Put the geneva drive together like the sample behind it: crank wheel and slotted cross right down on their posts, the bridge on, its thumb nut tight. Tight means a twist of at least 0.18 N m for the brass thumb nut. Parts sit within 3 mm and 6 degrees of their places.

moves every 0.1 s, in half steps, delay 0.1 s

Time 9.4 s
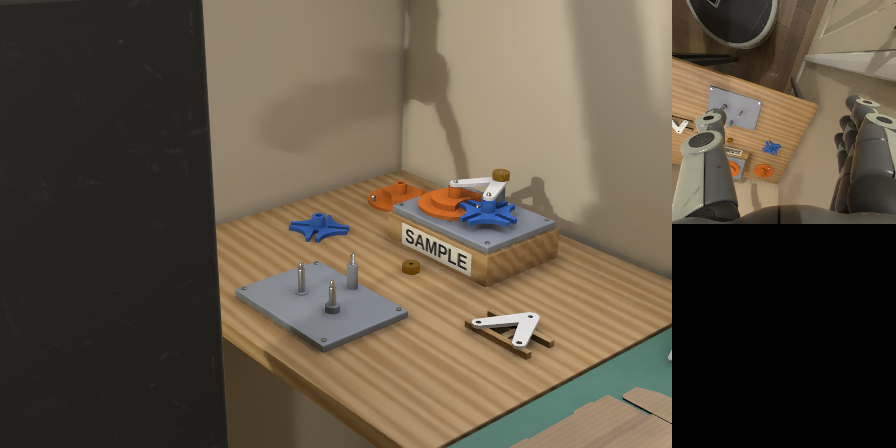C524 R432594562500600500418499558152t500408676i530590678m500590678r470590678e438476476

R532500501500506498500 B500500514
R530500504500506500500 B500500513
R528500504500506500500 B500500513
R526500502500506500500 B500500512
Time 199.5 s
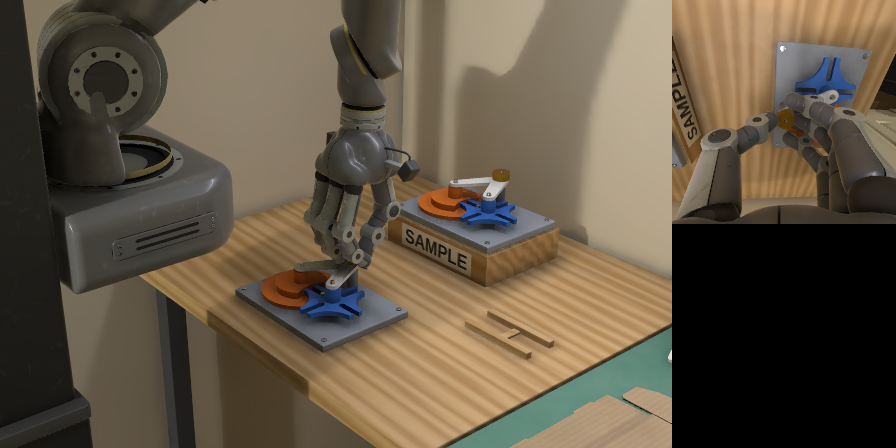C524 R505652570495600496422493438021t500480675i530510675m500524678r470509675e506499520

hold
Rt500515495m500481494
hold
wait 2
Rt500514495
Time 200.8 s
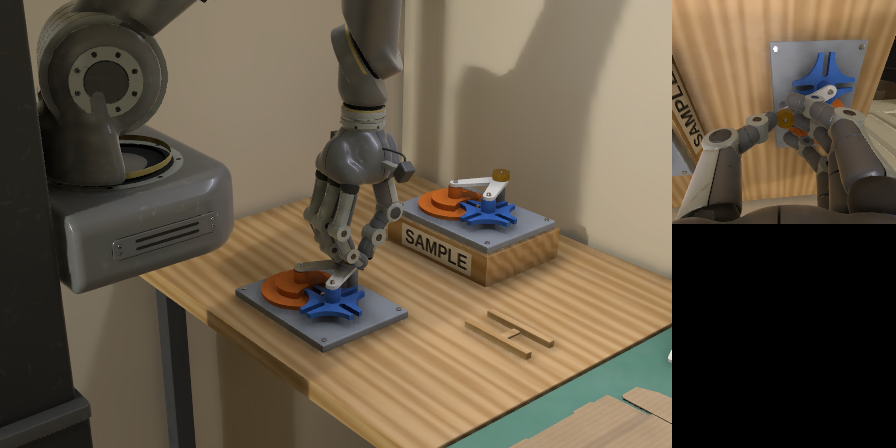C524 R505652569494600496416493447021t500479676i530511675m500524679r470511675e506498520

R496502502500536500500
R496502502500536500500t500510496i500501500
R497500500502536501500
R497500500502538501500
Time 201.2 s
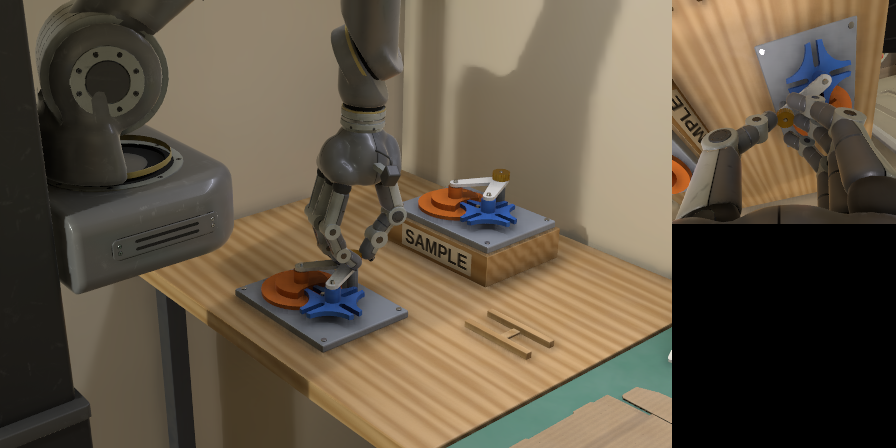C524 R505652570494600498405494470021t500479676i530512676m500523679r470511675e504497521

R497500500499538502500t500511496
R497500500499538502500t500513496i500499500m500484494r500499500
R497502500500538500500
R497502500500538500500
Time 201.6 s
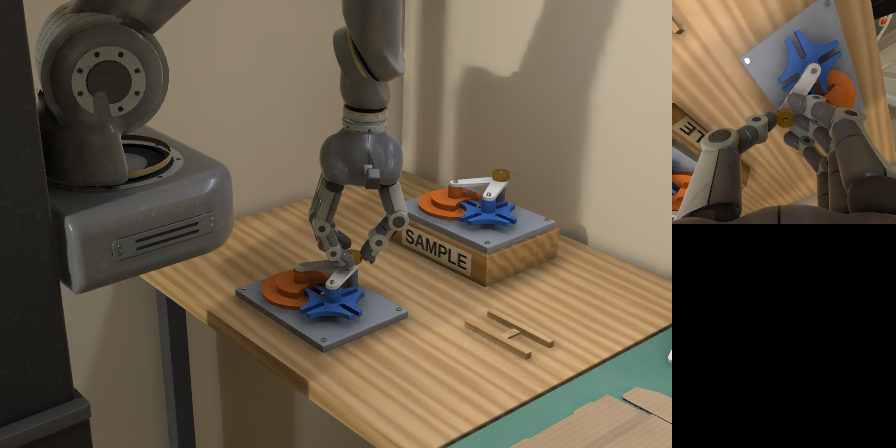C524 R505652569493600500400493499020t500479676i530512676m500523679r470511675e502496522

R497500500500536500500t500512496
R496500502500536500500t500511496
R496502502500538500500r500501500
R496500502500538500500t500510496i500501500m500485495
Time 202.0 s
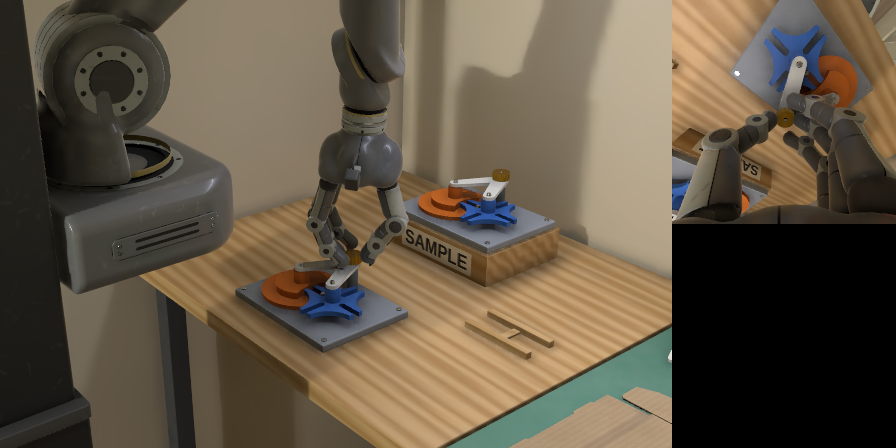C524 R505652569494600502404494527020t500479676i530511675m500523678r470510675e500495524

R498500503502536501500
R499500502502538501500
R497500500500538500500
R496500502500536500500t500513496i500499500m500485495r500499500
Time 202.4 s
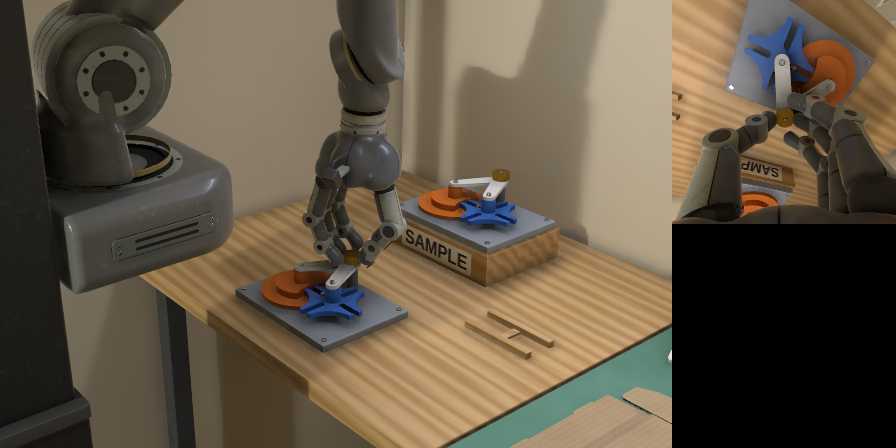C524 R505652569494600504414493550020t500479676i530512676m500523678r470511675e498494524

R498500503500534500500
R499502502500526500500t500514495m500485495
R498502503500516500500t500513495
R498502503502508501500
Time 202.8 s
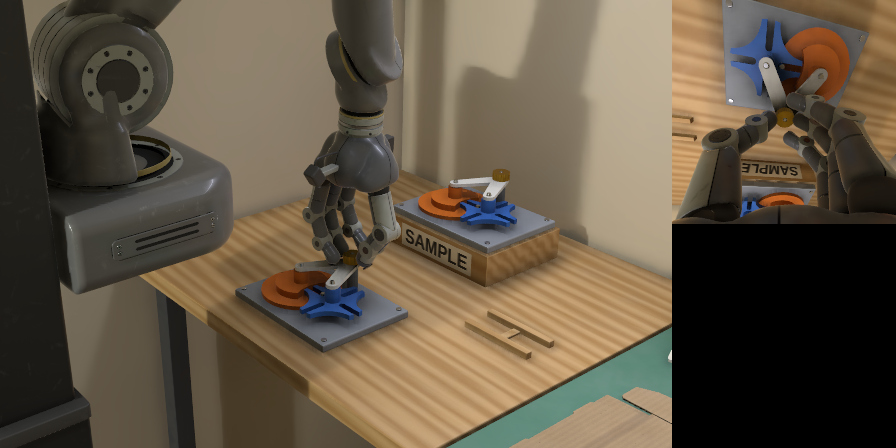C524 R505652569496600505429494570020t500479676i530511675m500523678r470510675e495493527

Rt500512496r500501500
Rt500511496i500501500m500486495
R498500503500500500500
hold
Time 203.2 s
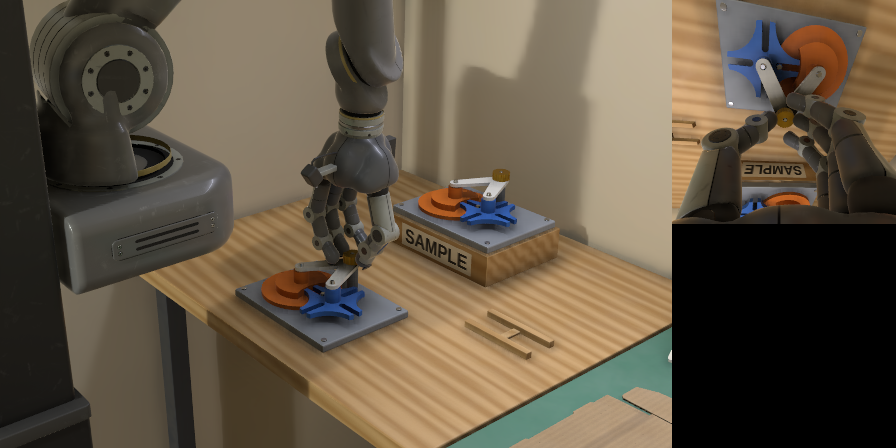C524 R505652569495600505431493572020t500479676i530511675m500523678r470511675e496493527

R498502503t500512496
hold
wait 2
R498500503500502500500
R498500503500506500500
